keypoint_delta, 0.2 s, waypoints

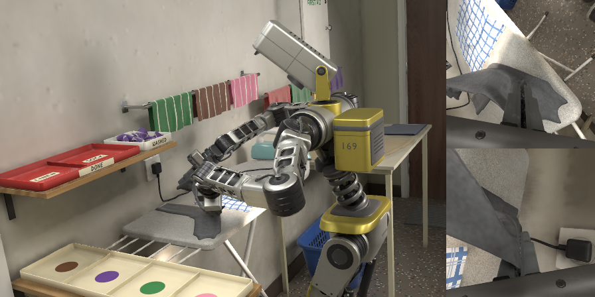R -205 542 1768, -81 58 -10, -58 -81 -8, 3. L -71 542 1475, 7 71 70, -7 70 -71, 3. Base. Camera 1513, -2 24 97, 99 10 0

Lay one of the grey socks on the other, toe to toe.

R504509502504504500498496500 L507508504501497504500503498 B500500500
